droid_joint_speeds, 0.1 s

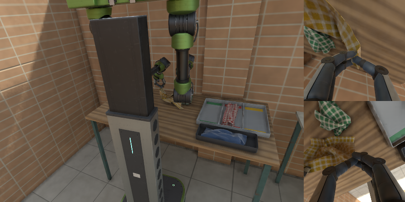R joints -6 -3 120 28 -87 138, 463 -130 223, 0 0 -100, -60 -80 0, 0, tips 0 0 140, 12 2 143, -12 5 145. L joints -27 13 90 -37 -112 -58, 537 67 167, 25 -5 -97, -19 98 -10, 0, tips 0 4 141, 12 -6 144, -12 -6 144. Torso joints 804. Base. Camera -781 -405 771, 81 35 -47, 36 -93 -8

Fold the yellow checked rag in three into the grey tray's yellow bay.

[-0.05, 0.05, 0.06, -0.02, -0.08, 0.09, 1.00, 0.000, 0.000, 0.000, 0.000, 0.000, 0.000, 0.000, 0.000, 0.000, 0.06, 0.07, 0.18, -0.17, 0.02, -0.47, 1.00, 0.000, 0.000, 0.000, 0.000, 0.000, 0.000, 0.000, 0.000, 0.000, 0.000, 0.000, 0.000, 0.00]
